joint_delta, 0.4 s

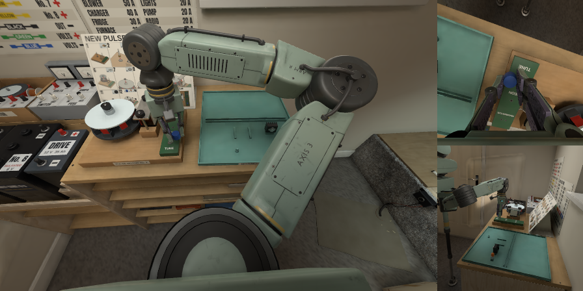R joints 48 111 -71 120 118 -95 59, 581 116 101, -1 0 -100, -30 95 0, 24. Torso joints 564. Base. Head -3 52. Camera 231 -4 467, 62 -4 -78, -6 -100 0

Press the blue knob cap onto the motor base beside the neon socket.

R445479492488472492544489 B500500500 E501499
